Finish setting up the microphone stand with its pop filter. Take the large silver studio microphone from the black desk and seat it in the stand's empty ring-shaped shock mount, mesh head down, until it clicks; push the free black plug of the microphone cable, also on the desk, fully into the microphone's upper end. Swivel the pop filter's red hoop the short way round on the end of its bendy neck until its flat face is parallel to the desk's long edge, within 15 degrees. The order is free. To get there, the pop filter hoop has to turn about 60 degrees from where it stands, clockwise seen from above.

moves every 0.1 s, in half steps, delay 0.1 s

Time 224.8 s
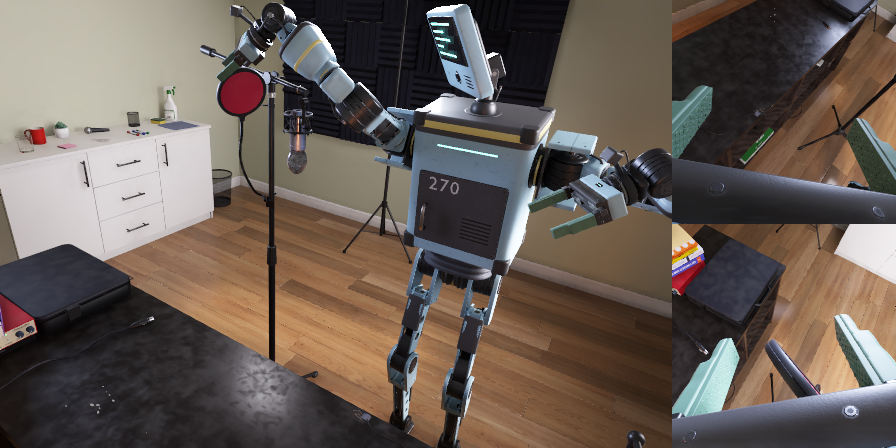C524 R421534579425563520497467594079e517547542 L603581449414550504505500600110e716580477

R498524509
R500508503
hold
hold
R499498504500504500482
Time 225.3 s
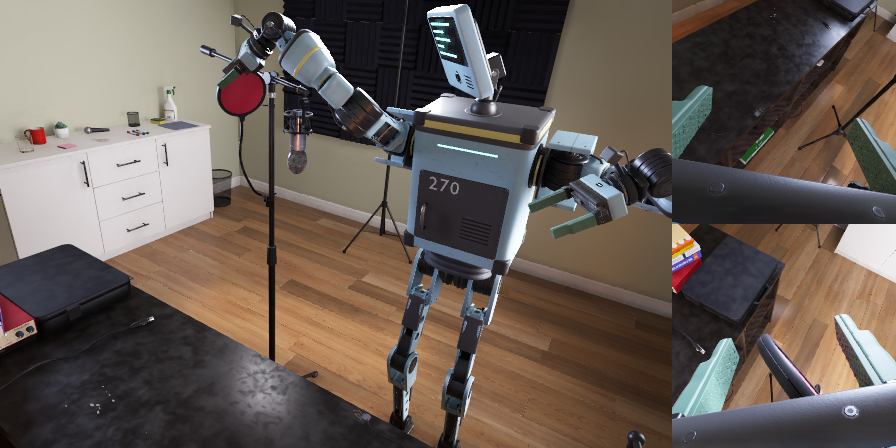C524 R420539580425563520497467594079e517550541 L603581449414550504505500600110e716580477

R498498509500506500464
R498498512499506502500
R500496510499506502466
R501496511499506502500
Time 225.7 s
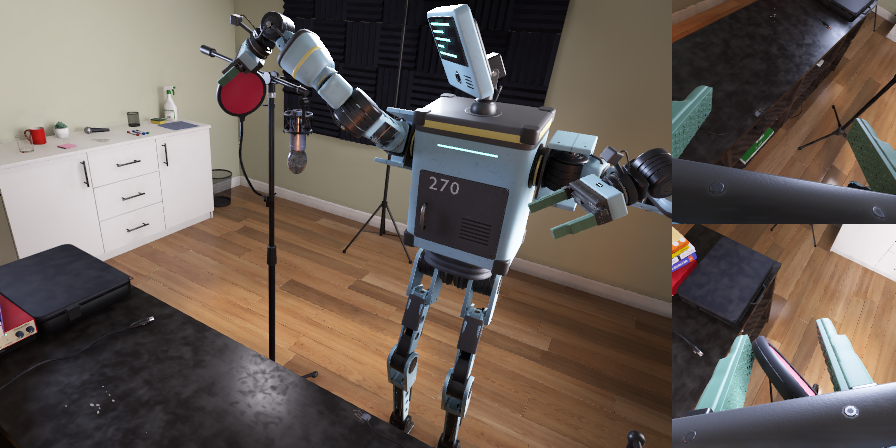C524 R420538582426563522501467595045e516550541 L603581449414550504505500600110e716580477

R500498513499506502490
R498498512500506503487
R500498510500508503489
R500496510499514504500
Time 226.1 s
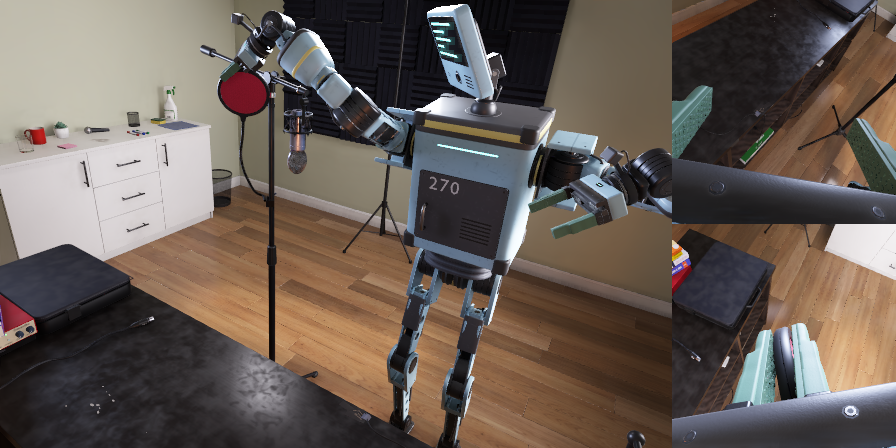C524 R420537584426562525506468595011e515551542 L603581449414550504505500600110e716580477

R501496511498522506497
R503496513498526509500
R503496513498526509500
R503498513498526509500
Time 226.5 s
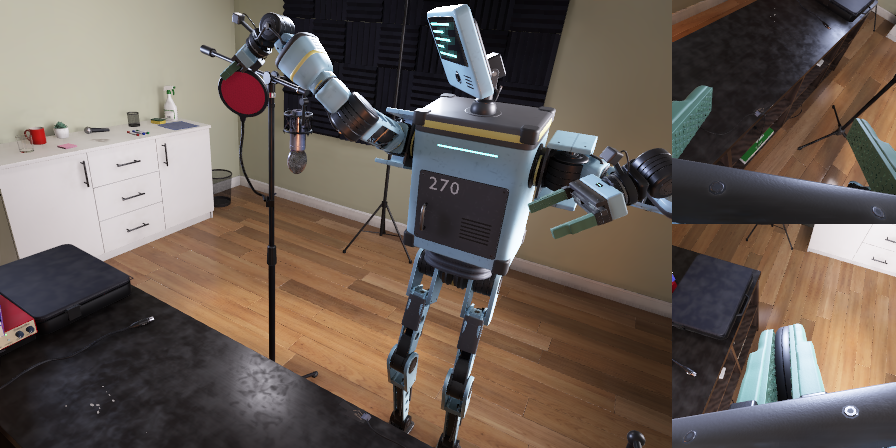C524 R421536586427559534520470593011e514553541 L603581449414550504505500600110e716580477

R504498511498526509500
R504498511498526509500
R504498511498526509500
R504498511498526509500
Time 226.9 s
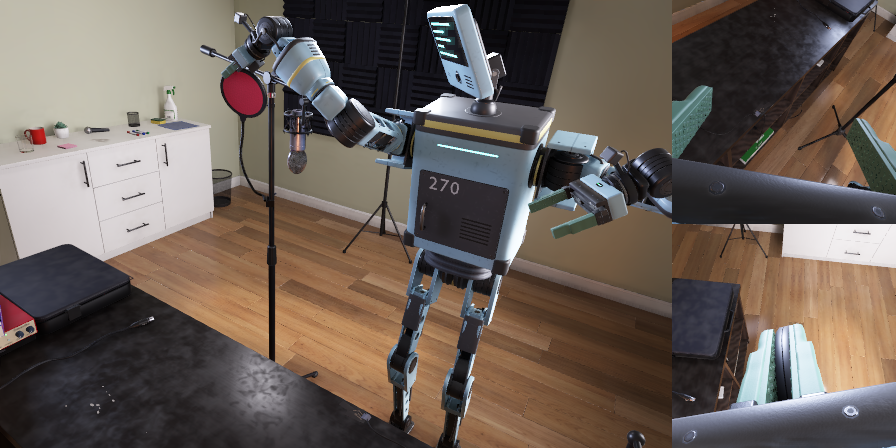C524 R421536589431555547539474588011e512557541 L603581449414550504505500600110e716580477

R505498509499524507500
R503500505499516504500
hold
hold
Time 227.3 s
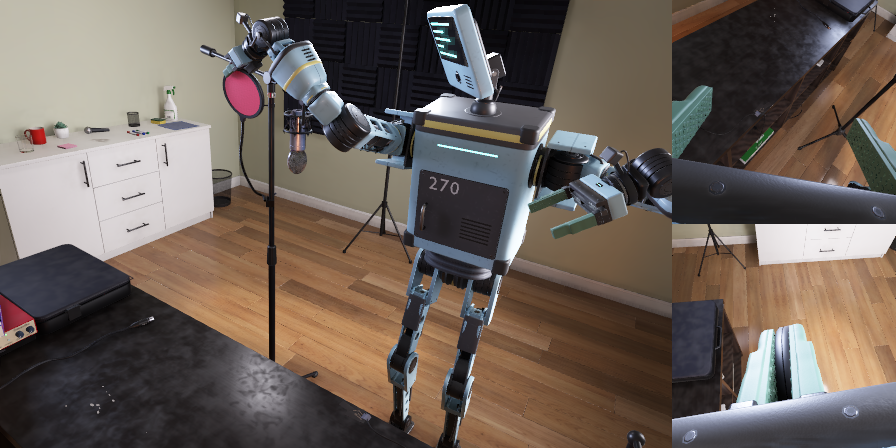C524 R422535591436552557554478581011e509560541 L603581449414550504505500600110e716580477

R500500500500500500533
hold
hold
hold
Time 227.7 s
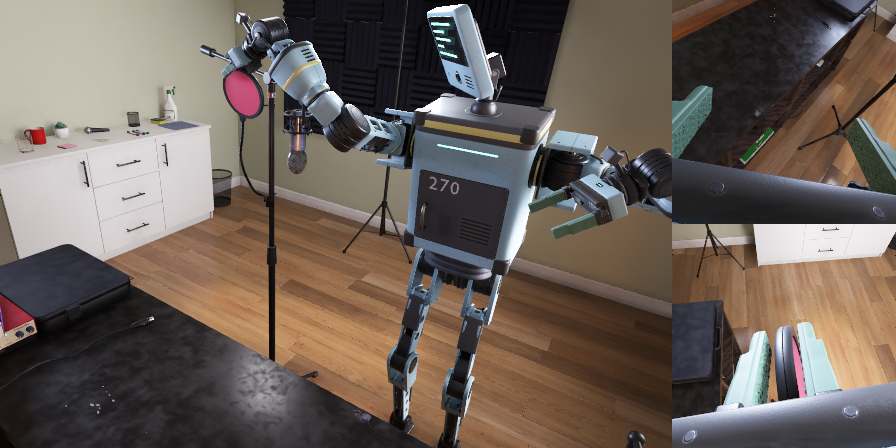C524 R422535590436552557554478581038e509560541 L603581449414550504505500600110e716580477

hold
hold
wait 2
R501458486500498500512
R504422467500496500518
